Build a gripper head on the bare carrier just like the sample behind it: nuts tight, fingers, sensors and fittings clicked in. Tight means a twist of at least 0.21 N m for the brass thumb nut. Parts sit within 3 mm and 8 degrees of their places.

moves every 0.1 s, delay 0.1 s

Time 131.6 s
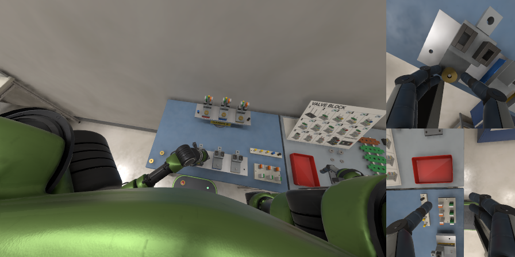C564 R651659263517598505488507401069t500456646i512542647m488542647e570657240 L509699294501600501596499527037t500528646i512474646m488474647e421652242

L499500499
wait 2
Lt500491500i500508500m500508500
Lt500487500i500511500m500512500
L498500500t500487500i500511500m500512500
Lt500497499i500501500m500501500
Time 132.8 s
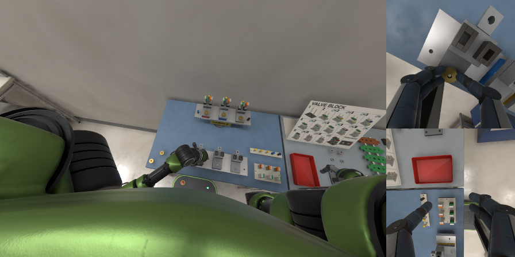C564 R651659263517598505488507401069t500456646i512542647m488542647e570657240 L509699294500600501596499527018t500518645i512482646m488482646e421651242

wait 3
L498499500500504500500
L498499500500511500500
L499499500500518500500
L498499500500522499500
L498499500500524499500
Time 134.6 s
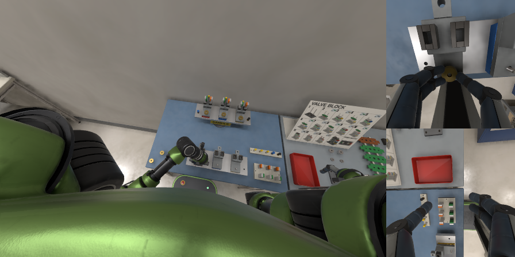C564 R651659263517598505488507401069t500456646i512542647m488542647e570657241 L510699294500600500593499464018t500518645i512481646m488485645e429654243

L499499505501509499500
L500499506501509499500i500520493m500511496
L500499506501509499500
L501499506501509500500
L501499506501508500500
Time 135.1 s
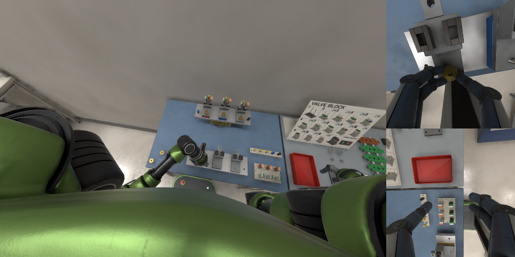C564 R651659263517598505488507401069t500456646i512542647m488542647e570657241 L509699294501600500588499453017t500518645i512481646m488487645e431654244

L501499506500507500500
hold
hold
L502499507i500521492m500508497
hold
hold
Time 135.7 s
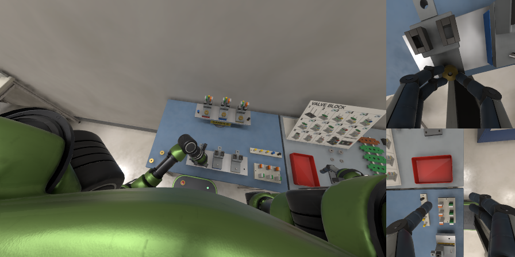C564 R651659263517598505488507401069t500456646i512542647m488542647e570657241 L509699294500600499585500447016t500518644i512481646m488488645e432655245

Lt500488496i500511497m500504499
L502498507t500499500i500501500m500500499
L502497507t500501500i500499500m500499500
L502497506501499499500t500502500i500497500m500498500
L501498504501489499500t500502499i500496500m500498499
L500500501501477499500t500506499i500492500m500491499
L499500500500469500500t500508499m500488500
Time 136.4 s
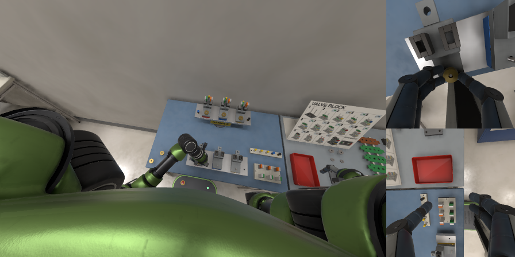C564 R651659263517598505488507401069t500456646i512542647m488542647e570657240 L510699295501600500586499450025t500523645i512478646m488483646e432655244

L499500499500466500500t500507500m500487500
L498500499500466500500t500503500m500494501
L499500499501466499500t500500501m500499501
L499500499501466499500
L499500499501467499500
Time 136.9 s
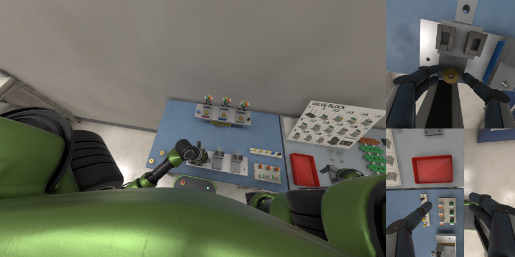C564 R651659263517598505488507401069t500456646i512542647m488542647e570657240 L509699295500600500600500496042t500530645i512472646m488470646e425653241

L499500500500477500500
hold
hold
hold
hold
